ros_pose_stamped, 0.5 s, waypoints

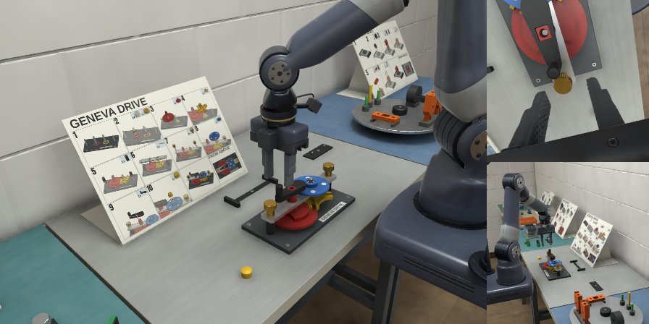R 335 255 1004, 0 0 -100, -100 1 0, 42. Base. Camera -114 807 1406, 63 -63 -46, -72 -69 -4
pose: {position: {x: 0.3349, y: 0.2549, z: 1.0041}, orientation: {x: -0.705, y: 0.709, z: 0.001, w: 0.000}}
gripper: {position: 0.0423}
base: {forward: 0.0000, left: 0.0000, turn_left: 0.000}

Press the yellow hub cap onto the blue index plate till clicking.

pose: {position: {x: 0.3067, y: 0.3814, z: 0.9507}, orientation: {x: -0.706, y: 0.709, z: -0.001, w: -0.001}}
base: {forward: 0.0001, left: -0.0001, turn_left: 0.000}
